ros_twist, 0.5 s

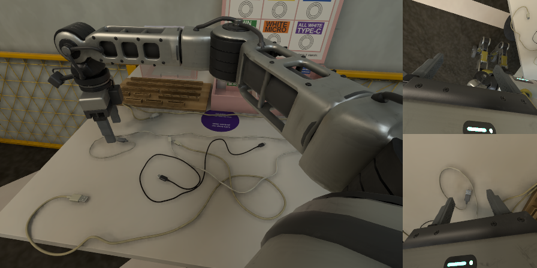R 546 -123 41, 0 0 -100, 86 -51 0, 70. L 234 330 412, 0 0 -100, 0 -100 0, 110. Base. Head -40 42. Camera 104 -54 364, 57 -48 -67, -64 -77 0

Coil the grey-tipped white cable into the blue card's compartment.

right_twist: {linear: {x: 0.007, y: 0.003, z: 0.001}, angular: {x: 0.00, y: 0.00, z: -2.13}}
right_gripper: {position: 0.070}
left_twist: {linear: {x: 0.000, y: 0.000, z: 0.000}, angular: {x: 0.00, y: 0.00, z: 0.00}}
left_gripper: {position: 0.110}
cmd_vel: {linear: {x: 0.000, y: 0.000}, angular: {z: 0.000}}
head: {pan: 0.00, tilt: 0.00}
